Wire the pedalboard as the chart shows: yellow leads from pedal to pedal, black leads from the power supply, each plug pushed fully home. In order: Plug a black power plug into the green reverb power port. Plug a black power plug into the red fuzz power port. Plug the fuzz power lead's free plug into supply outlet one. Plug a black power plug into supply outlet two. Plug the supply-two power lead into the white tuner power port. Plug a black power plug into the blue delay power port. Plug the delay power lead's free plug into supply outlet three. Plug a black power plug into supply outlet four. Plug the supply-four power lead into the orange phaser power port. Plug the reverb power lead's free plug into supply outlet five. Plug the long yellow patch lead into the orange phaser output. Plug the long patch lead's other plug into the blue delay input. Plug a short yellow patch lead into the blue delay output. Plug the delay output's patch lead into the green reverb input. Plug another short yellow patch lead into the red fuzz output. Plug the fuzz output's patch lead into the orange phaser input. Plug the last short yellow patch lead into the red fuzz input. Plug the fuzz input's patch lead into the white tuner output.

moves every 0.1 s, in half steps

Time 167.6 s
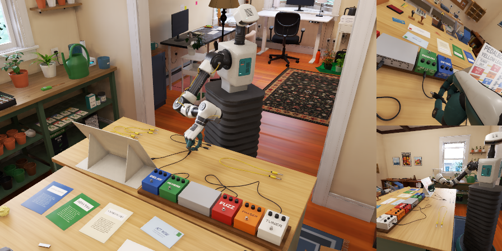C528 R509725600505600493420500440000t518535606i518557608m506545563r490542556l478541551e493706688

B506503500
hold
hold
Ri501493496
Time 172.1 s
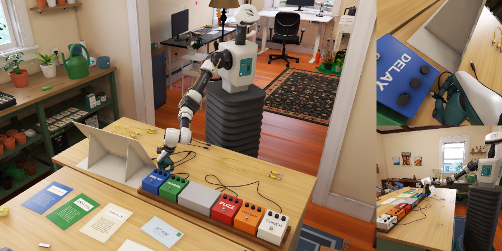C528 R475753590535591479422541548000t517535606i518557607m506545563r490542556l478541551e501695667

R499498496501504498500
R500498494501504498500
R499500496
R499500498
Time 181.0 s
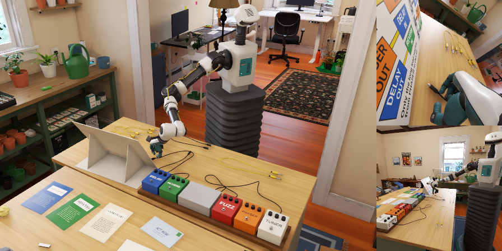C528 R454753627499600493443506582011t518529607i518565608m507544574r490540566l479539560e476686689

R471516533508512507500
R483510520
hold
R499502504
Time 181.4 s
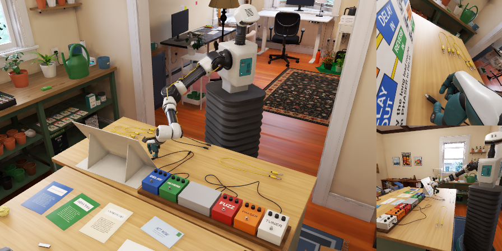C528 R449755632496600496447501585011t518529607i518565608m507544574r490540566l479539560e476687690

hold
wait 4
R504502499
hold
hold
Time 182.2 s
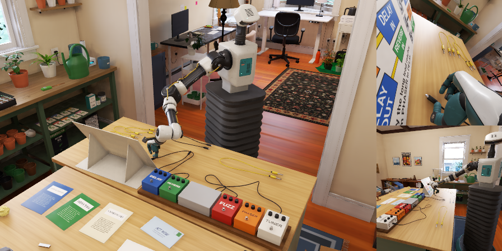C528 R450756632496600496447501585011t518529607i518565608m507544574r490540566l479539560e476687690

R502500501
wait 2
R502502501502502501500
R502504501
R502508499500504500500
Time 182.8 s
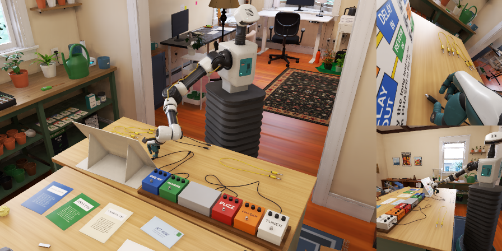C528 R450756632496600497448500585011t518529607i518565608m507544574r490540566l479539560e477688689

R501514498499506502500
R501520498500506500500
R502524499502506501500
R502522499
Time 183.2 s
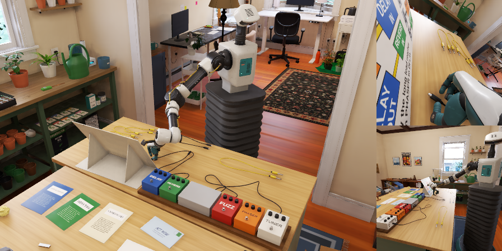C528 R449759631496600498451500587011t518529607i518565608m507544574r490540566l479539560e481693687

R504522501
R501516502
R503512503
R502506501
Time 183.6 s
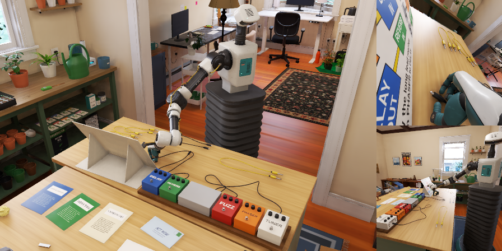C528 R450763631496600498452499588011t518529607i518565608m507544574r490540566l479539560e484696686

hold
hold
Rt500501500i500499500
Rt500505500i501495500
hold
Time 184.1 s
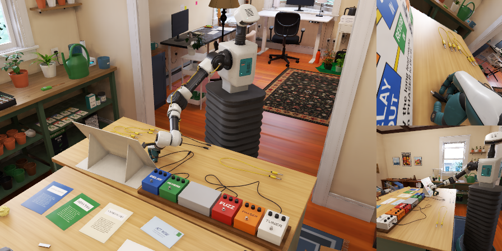C528 R450763631496600498452500588007t518531607i518563608m507544574r490540566l479539560e485696686

Ri501495500
Rt500502500i500495500
Ri500495500
Rt500497500i500495500
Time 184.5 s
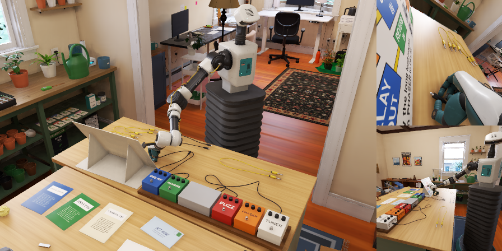C528 R449763631496600498452499588002t518534607i518557608m507544574r490540566l479539560e484696686

Rt500499499i500499499m500500499l500500499
Rt500503498i500498498m500500497r500500497l500500497
hold
Rt500505498i500497499m500500497
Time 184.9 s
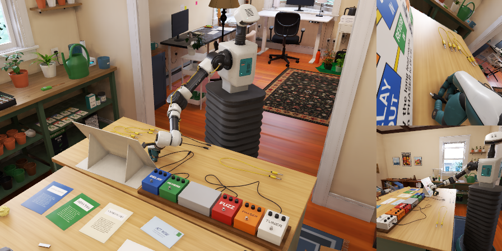C528 R449763631496600498452499588001t518534606i519557607m507544572r490540563l479539557e484696686

Rm500500497r500500497l500500498
Ri501496499m500500497l500500498
Rm500500497r500500497l500501498
Rt501505498i501495497m500500497r500500497l500501498
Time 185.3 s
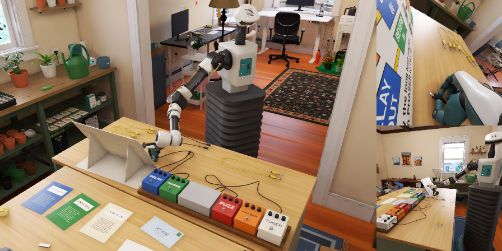C528 R450763631496600498452499588000t517535606i519556608m507544568r491540560l479540555e484696686

R502498501t501506498i501493497m500500497l500501498
R502492501i501493496m500500497r499501498l500501498
R501486502t501507497m500500497r499501498l500501498
R501482502l500501498
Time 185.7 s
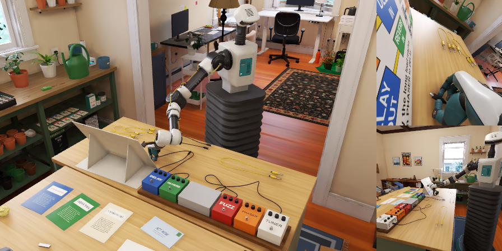C528 R449761631495600498452499588000t518535606i519556608m507544564r490541557l478541552e483695687

R502480501m500501498r500501499
R502480501
R502480501
R501480502i502493496r500501499
